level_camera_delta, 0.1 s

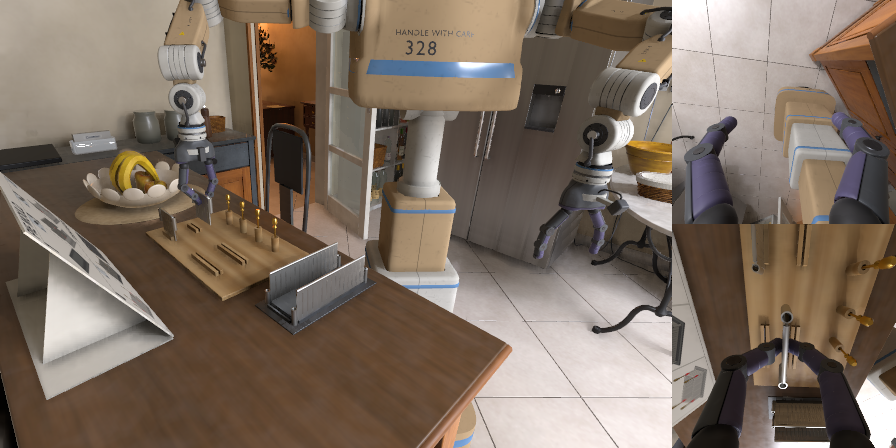R -322 334 854, 0 100 0, 70 0 71, 0, tips 0 -7 146, 0 7 146. L 481 350 666, 0 100 0, -98 0 -19, 113, tips 0 65 146, 0 -65 147. Base. Camera 481, 1 42 91, 100 -3 0

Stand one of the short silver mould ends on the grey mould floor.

R541501463501500499500t500515492i500478487 L500500500500500500499i500500500 B500500500
